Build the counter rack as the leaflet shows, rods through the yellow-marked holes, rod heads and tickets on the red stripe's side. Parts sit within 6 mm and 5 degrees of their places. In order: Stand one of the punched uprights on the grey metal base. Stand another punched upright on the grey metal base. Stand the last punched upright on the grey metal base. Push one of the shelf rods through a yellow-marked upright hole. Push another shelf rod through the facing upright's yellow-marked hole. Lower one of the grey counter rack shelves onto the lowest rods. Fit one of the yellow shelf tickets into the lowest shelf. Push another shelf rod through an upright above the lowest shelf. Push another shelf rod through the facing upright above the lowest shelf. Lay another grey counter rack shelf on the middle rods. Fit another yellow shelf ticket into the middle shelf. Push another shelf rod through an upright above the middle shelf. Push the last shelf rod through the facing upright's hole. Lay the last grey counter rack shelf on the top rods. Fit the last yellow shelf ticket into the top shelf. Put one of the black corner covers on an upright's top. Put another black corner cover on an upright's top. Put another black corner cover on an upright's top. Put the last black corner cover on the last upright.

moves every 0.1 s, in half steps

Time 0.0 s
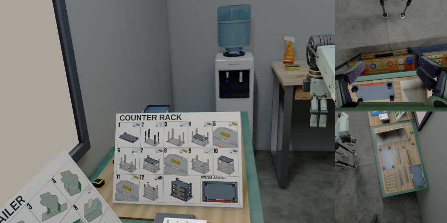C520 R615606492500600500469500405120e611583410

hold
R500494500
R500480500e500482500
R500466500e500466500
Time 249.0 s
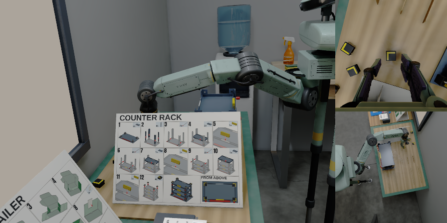C520 R472639532497598521599500516051e563564515

hold
R497520503498498501494e499512492
R496538506499498503500e498522484
R497544508e496528480
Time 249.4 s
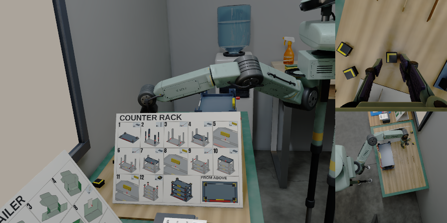C520 R472645533496598520599501517045e563567513

R499540507e497530482
R498534505e498526486
R498524505e498520490
R499516503500498500500e498516490
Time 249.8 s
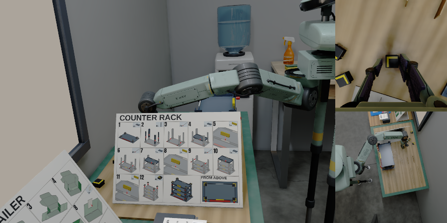C520 R471651534496598520599501517045e562572510

R500510500e501512491
R500504500e500506496
Re501504497
hold
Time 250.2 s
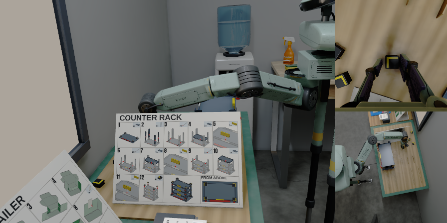C520 R471652534496598520598501518045e562574509

R500500500500500500460
R498500501500500500460
R498500501500500500460
R500500500500500500460
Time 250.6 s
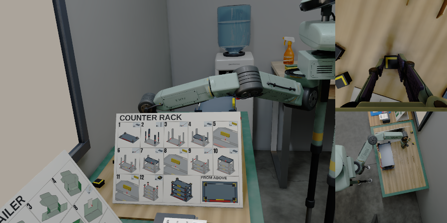C520 R471652534496598520598501518033e561574509

hold
hold
hold
hold
R502476495e507500491
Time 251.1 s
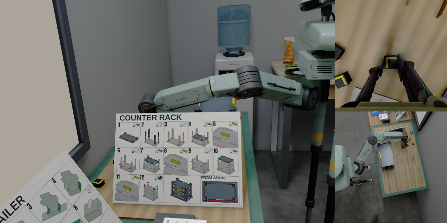C520 R471652534496598520598501518033e562574509

R506450489500496500500e516498481
R517432484502488499500e525494471
R530424484503476497500e534492462
R544414480504464494500e547494451
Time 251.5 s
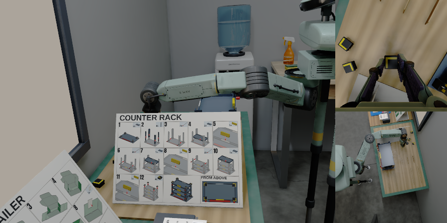C520 R475639531494598521596500527033e567573502

R556408478506452493500e556498445
R562404477508446493500e561504443
R565404478511444496500e563514442
R565408480514446498500e567512447
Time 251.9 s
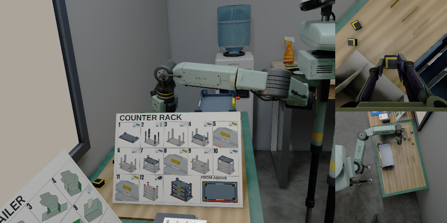C520 R488618527488597523579495562033e581573490

R568408481518444501500e576502452
R572408482519442503500e579502455
R575412483519444503500e584498462
R577426482519448503500e591488470
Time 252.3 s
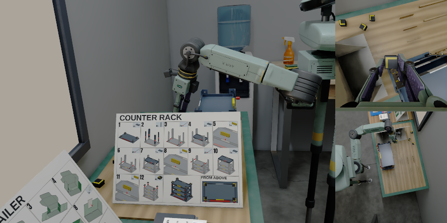C520 R503598522474593527546488588033e600573480

R576446485515458500500e583496475
R572474486513470499500e565522474
R562500488509482496500e553530477
R544510491507492495500
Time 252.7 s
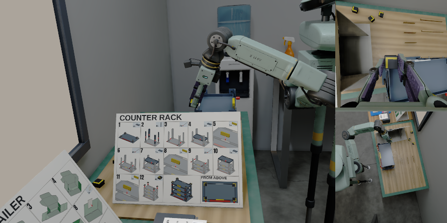C520 R517590520466590527525481595033e616576475

R525510497503498497500
R509506501
hold
hold
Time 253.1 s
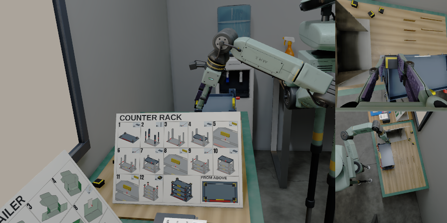C520 R522592519467590528522478595033e618577474

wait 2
R500502500
R499506498501500502500
R497508499
R498506501
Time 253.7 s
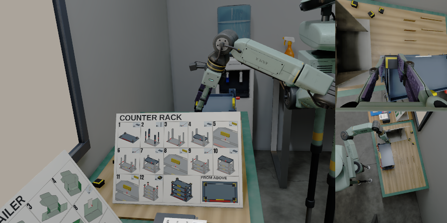C520 R522593519467590528523478595033e619578474

R501504502
R501502504
R500502506
R501500508
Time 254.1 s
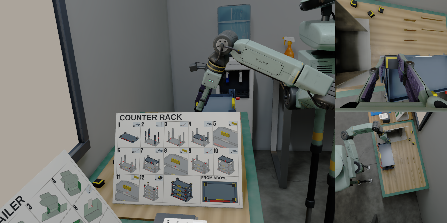C520 R522593519467590528522478595033e619578474

R501500508
R502500506
R502502506
R502504506498500501500
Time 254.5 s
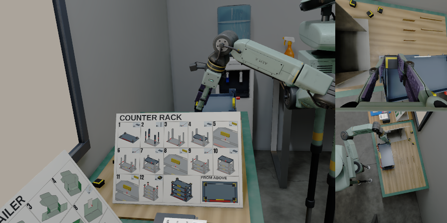C520 R522594521467590528523479595033e619577474

R500504506490498502500
R500504506482496503500
R500506506476494505500
R499508503474496506500
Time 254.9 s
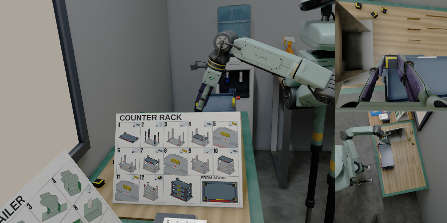C520 R522595522464592516520491597033e620573475

R497506499478498504500
R495504498
R492502497
R490500497
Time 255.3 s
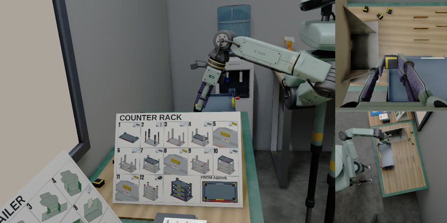C520 R521595522462592507519501598033e620569477

R491500499
R492500501
R494500500499498496500e482500503
R494502500497498486500e462500507
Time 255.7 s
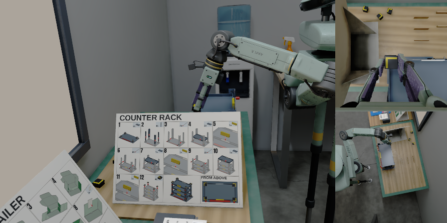C520 R520595522462592507519500598033e617569477

R494504500496500480500
R498508501496500478500e454494514
R502508499497500482500
R504506499
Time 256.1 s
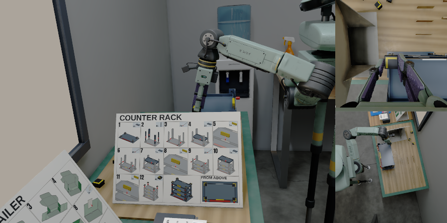C520 R519596522477597504519500598033e608569480

R506504500499500498500
R504502500
hold
hold
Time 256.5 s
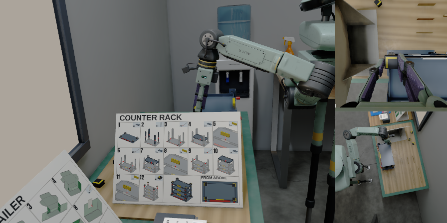C520 R520597521478598504519500598033e609568479

R500502500
R500500500500500500515
R500500500500500500509
hold
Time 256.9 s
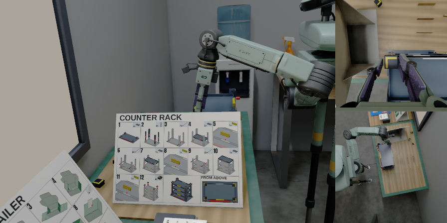C520 R520597521478598504519501598042e609568480

hold
R500486500e491506499
R502462499e478512500
R495440504503502501509e466508507
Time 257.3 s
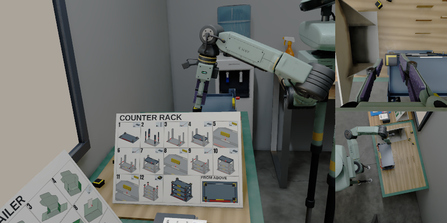C520 R520591521478597504519500598042e607570479

R480428510505504502500e455494518
R465442514505504502500
R451474518506506504500
R453502517506506504500
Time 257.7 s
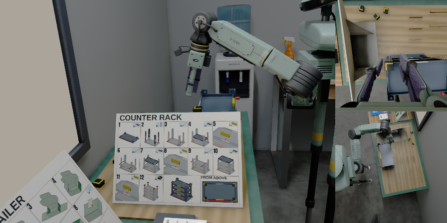C520 R512581525476597510523496597044e597568483

R466520512505504502500
R481520506
R493510503
R500504500501500502500
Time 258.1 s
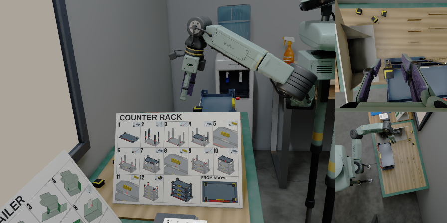C520 R509585526476596512524494597051e594570484

hold
hold
B503503500
B511510500
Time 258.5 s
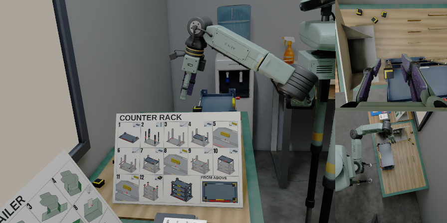C520 R508584525475596512524494597051e594571483

R497500499 B520519500
B526526500
B527527500
B522521500
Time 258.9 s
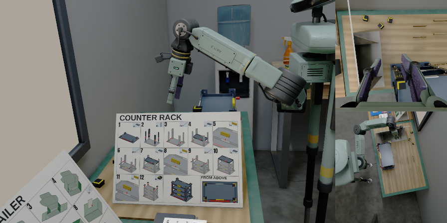C520 R495585516475596512524494597051e582571476

B512511501
hold
hold
hold
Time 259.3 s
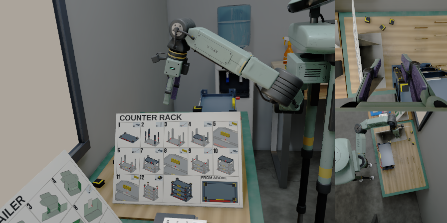C520 R493584515475596512524494597051e579571473

hold
hold
hold
hold
R491506506500502500500
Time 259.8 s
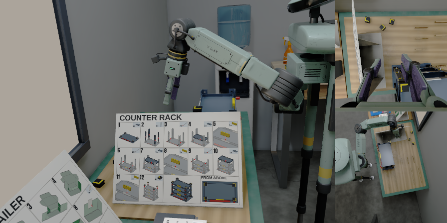C520 R493585515475596512524494597051e579571473

R478520515502504499500e488500507
R461538526506506498500e481498512
R444552538506510500500e470498516
R431566543507512501500e463498521
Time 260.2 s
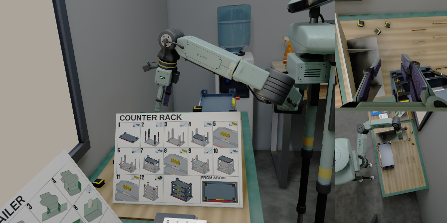C520 R485592521477596516529491595051e574570476

R421582549508512503500e457500526
R415592547506510504500e454498531
R414598543505510507500e454496536
R414600537504510509500e455496538
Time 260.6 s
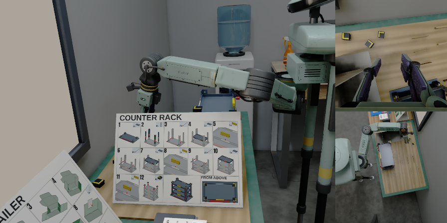C520 R465615532476594523538487592051e563570483

R419596524501508513500e458498536
R424588513498506516500e465496536
R431576504496504517500e468496534
R440564496493502516500e473496530
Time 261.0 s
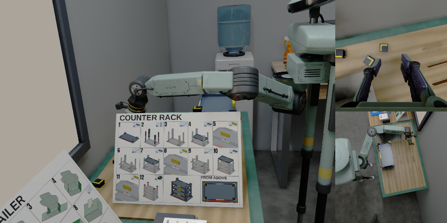C520 R449633534469592522543493590051e554570491

R451550492493502514500e480496525
R463534489494502513500e486496519
R477518492495502509500e494496511
R489508494e498498505
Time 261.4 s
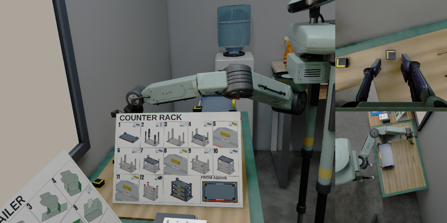C520 R442639532463591519545500589051e551570496

R496502500499500503500e501496502
R500502500
hold
hold
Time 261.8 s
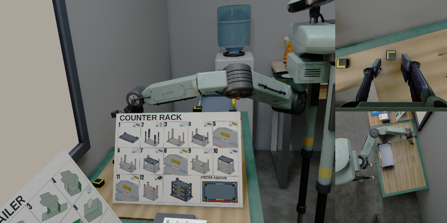C520 R442640532462591519544500590051e551569496

Re500492506
Re500478517
Re500470526
Re500468528
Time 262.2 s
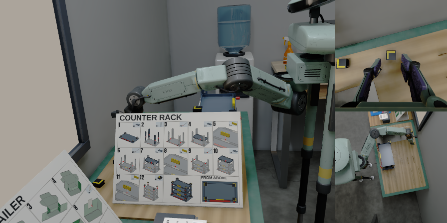C520 R442640532462591519545500590051e551565499

Re499474524
hold
hold
hold
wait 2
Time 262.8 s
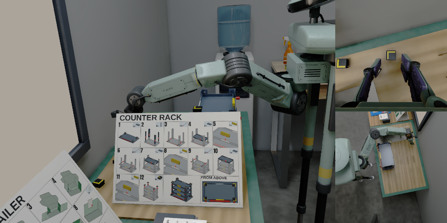C520 R442640532462591519545500590051e551562502

R493516503500500500494
R486532508e483532494
R484540509e480544489
R485538506e482544488
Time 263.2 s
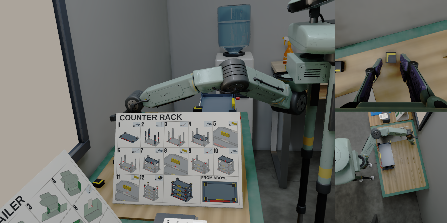C520 R440644533462591519545500589045e548568501

R489528504e486534493
R491522504e491524495
R495514504e494516496
R497508503e496514495
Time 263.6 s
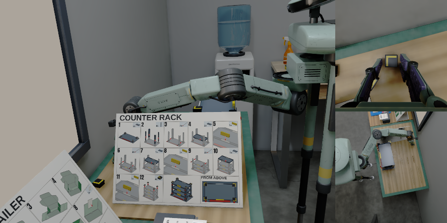C520 R437650534462591519545500590045e545574500

Re499508496
hold
R499500498
R499502498500500500460
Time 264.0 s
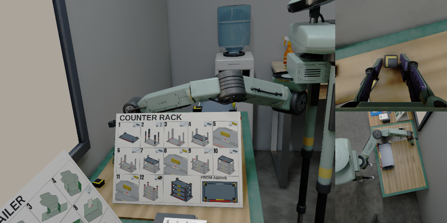C520 R437651534462591519545500590045e545575499

R500502500500500500460
R500500500500500500460
R500498500500500500460
hold
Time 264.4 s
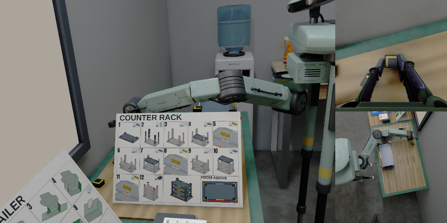C520 R437651534462591519545500590033e545575499

R500500500
hold
hold
R512478497e513498484
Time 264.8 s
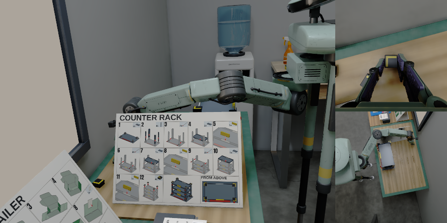C520 R437650534462591519545500589033e545575499

R524454495500502500500e526496468
R541440501501508502500e538498455
R557438514501514502500e545508445
R575436526503522503500e550520437
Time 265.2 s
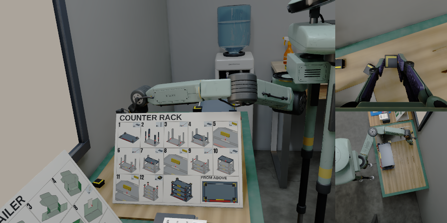C520 R447637536462590522551501586033e553575490

R585432535503528503500e554514442
R592432541504532505500e552516447
R591434543504532505500e548508459
R593434543501532504500e548496468
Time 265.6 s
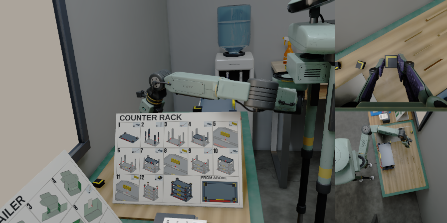C520 R465624543463588531567502574033e565577479

R593436544501534504500e544490476
R594436546503534503500
R594434546503534503500
R591434550501536504500
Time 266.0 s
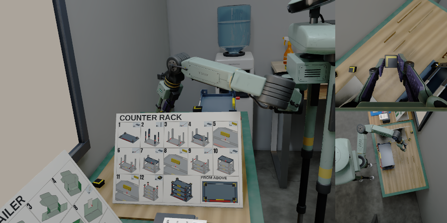C520 R487608554469586541584505554033e575574474

R589434555500538504500
R585434556500538504500
R586432558500540504500
R588438559495540504500e476504510
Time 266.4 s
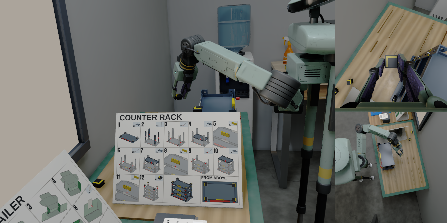C520 R506594566477585547595510528033e577572474

R591446560491542504500e464504517
R592468562480542504500e452494530
R593486564470540506500e443480546
R584504559465536505500e436480556
